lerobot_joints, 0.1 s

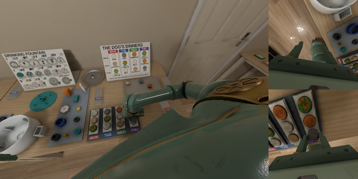R joints 32 39 -71 127 81 -119 141, 258 -141 73, 0 0 -100, -40 -92 0, 39. L joints 103 81 -125 112 -121 79 -146, 348 432 160, 0 0 -100, 40 -91 0, 69. Torso joints 459. Base. Camera 93 -39 637, 50 -32 -80, -54 -84 0
{"right_j1.pos": 32.4, "right_j2.pos": 39.2, "right_j3.pos": -71.2, "right_j4.pos": 126.9, "right_j5.pos": 81.4, "right_j6.pos": -119.3, "right_j7.pos": 140.8, "right_grip.pos": 36, "left_j1.pos": 103.1, "left_j2.pos": 81.3, "left_j3.pos": -124.9, "left_j4.pos": 112.1, "left_j5.pos": -120.6, "left_j6.pos": 78.7, "left_j7.pos": -146.5, "left_grip.pos": 63, "t1.pos": 458.8, "forward.pos": 0.0, "left.pos": 0.0, "turn_left.pos": 0.0}

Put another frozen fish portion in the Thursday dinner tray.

{"right_j1.pos": 31.7, "right_j2.pos": 38.3, "right_j3.pos": -71.8, "right_j4.pos": 126.4, "right_j5.pos": 80.4, "right_j6.pos": -118.9, "right_j7.pos": 140.5, "right_grip.pos": 32, "left_j1.pos": 103.1, "left_j2.pos": 81.3, "left_j3.pos": -124.9, "left_j4.pos": 112.1, "left_j5.pos": -120.6, "left_j6.pos": 78.7, "left_j7.pos": -146.4, "left_grip.pos": 63, "t1.pos": 458.8, "forward.pos": 0.0, "left.pos": 0.0, "turn_left.pos": 0.0}
